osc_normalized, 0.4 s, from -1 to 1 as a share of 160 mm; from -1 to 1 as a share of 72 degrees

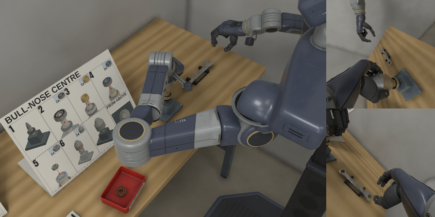R 428 -239 152, 28 -2 -96, 95 17 27, 32, tips 15 23 125, 23 70 126, 6 71 125, -10 41 66, -22 39 60. L 467 49 151, 34 0 -94, 1 100 0, 48, tips 16 -15 125, 22 -77 125, 3 -79 126, -13 -74 122, -28 -73 109. Base. Camera -100 815 1077, 41 -53 -75, -79 -61 0

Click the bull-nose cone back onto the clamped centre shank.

[0.000, 0.000, 0.000, 0.000, 0.000, 0.000, 0.34, 0.000, 0.000, 0.000, 0.000, 0.000, 0.000, 0.000, 0.000, 0.000, 0.000, 0.000, 0.000, 0.000, 0.000, 0.000, 0.001, 0.004, -0.136, 0.006, 0.031, 0.000, 0.30, 0.000, 0.000, 0.000, 0.000, 0.000, 0.000, 0.000, 0.000, 0.000, 0.000, 0.000, 0.000, 0.000, 0.000, 0.000, 0.000, 0.000, 0.000]
